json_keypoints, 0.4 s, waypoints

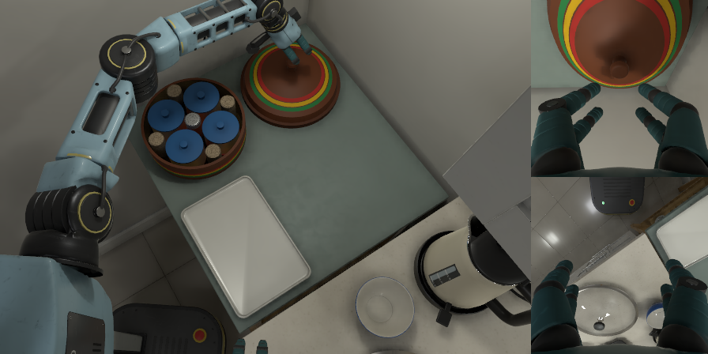R 348 16 1098, 0 0 -100, 0 100 0, 112, tips 19 -66 131, 19 66 131, -19 66 131, -19 -66 131. L 400 775 1011, 35 24 -91, -56 83 0, 46, tips 18 31 131, 19 -31 131, -19 -31 131, -19 30 131. Base. Camera 372 61 1898, -2 38 -93, 100 6 0
{"right": {"points": [348.1, 16.7, 1218.4, 347.9, -49.4, 1098.6, 347.9, 82.3, 1098.3], "thumb": [18.6, -65.8, 131.2], "index": [18.6, 65.7, 131.2], "middle": [-18.6, 65.7, 131.2], "ring": [-18.6, -65.7, 131.2]}, "left": {"points": [357.2, 746.7, 1119.5, 381.2, 802.3, 1010.8, 417.8, 747.8, 1010.9], "thumb": [18.2, 30.7, 130.6], "index": [18.6, -31.1, 130.8], "middle": [-18.6, -30.6, 130.9], "ring": [-18.6, 30.5, 131.1]}, "base": [0.0, 0.0, 0.000]}

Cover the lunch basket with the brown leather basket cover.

{"right": {"points": [348.2, 16.8, 1218.4, 348.1, -49.2, 1098.5, 348.1, 82.5, 1098.3]}, "left": {"points": [365.4, 737.9, 1118.3, 373.9, 797.7, 1009.4, 423.7, 753.9, 1009.5], "thumb": [18.2, 30.6, 130.5], "index": [18.6, -31.3, 130.9], "middle": [-18.6, -30.9, 130.9], "ring": [-18.6, 29.9, 130.7]}}
